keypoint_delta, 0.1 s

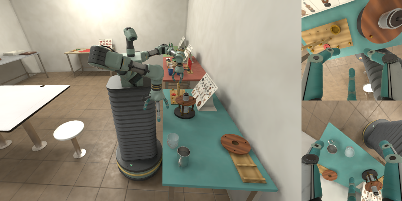R 19 491 712, 0 100 0, -8 0 100, 142, tips 0 -82 147, 71 41 147, -71 41 147. L 261 572 1365, 0 100 0, 20 0 -98, 68, tips 0 42 147, 36 -21 147, -37 -21 146. Base. Camera 867, -2 50 86, 100 4 0

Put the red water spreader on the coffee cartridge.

R500500500m500500500 L471510563482500494519500507t500500500i500500500m500500500 B500500500
